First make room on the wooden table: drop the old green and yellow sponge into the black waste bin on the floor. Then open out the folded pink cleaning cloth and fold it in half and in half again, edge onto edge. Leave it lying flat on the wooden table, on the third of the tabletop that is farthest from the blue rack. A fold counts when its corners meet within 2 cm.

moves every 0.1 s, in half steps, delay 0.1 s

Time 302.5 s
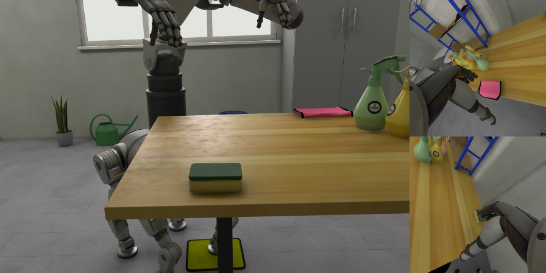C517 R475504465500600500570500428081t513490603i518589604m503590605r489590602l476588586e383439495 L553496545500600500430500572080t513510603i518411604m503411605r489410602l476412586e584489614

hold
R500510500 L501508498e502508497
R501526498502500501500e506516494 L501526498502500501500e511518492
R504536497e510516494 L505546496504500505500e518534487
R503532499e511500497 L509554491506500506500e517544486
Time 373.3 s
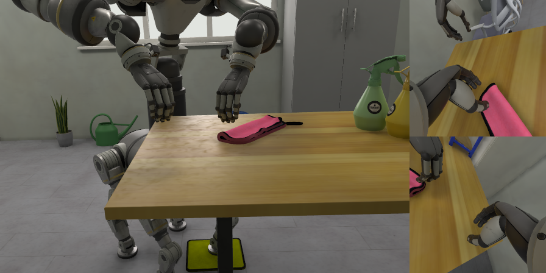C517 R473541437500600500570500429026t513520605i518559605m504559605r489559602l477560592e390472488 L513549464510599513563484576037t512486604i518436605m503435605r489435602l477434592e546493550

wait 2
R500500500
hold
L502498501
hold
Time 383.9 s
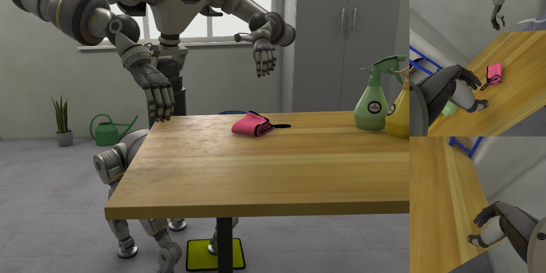C517 R473541438500600500570500429026t513520605i518559605m504559605r489559602l477560592e390471488 L543532532499597476502524597032t512483604i518438605m503439605r489438602l477437592e582506633

hold
hold
hold
hold
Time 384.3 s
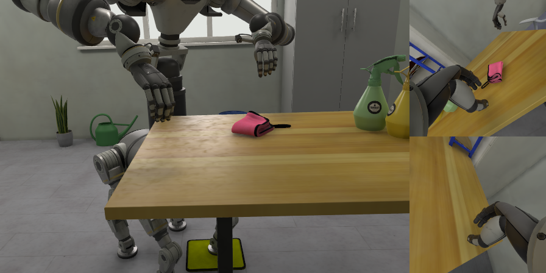C517 R473541438500600500570500429026t513520605i518559605m504559605r489559602l477560592e390471488 L543532532499597476502524597032t512483604i518438605m503439605r489438602l477437592e582506634

hold
hold
hold
hold
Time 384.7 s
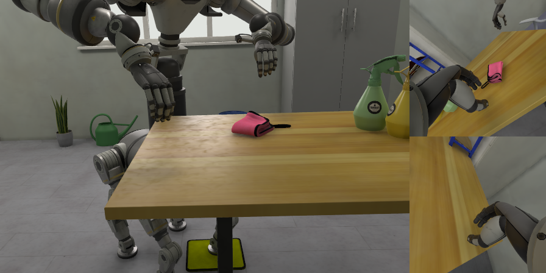C517 R473541438500600500570500429026t513520605i518559605m504559605r489559602l477560592e390471488 L543533532499597476502524597032t512483604i518438605m503439605r489438602l477437592e582506634

hold
hold
hold
hold
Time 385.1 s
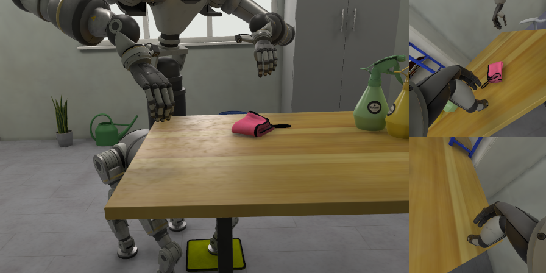C517 R473541438500600500570500429026t513520605i518559605m504559605r489559602l477560592e390471488 L543533532500597476502524597032t512483604i518438605m503439605r489438602l477437592e582506634

done
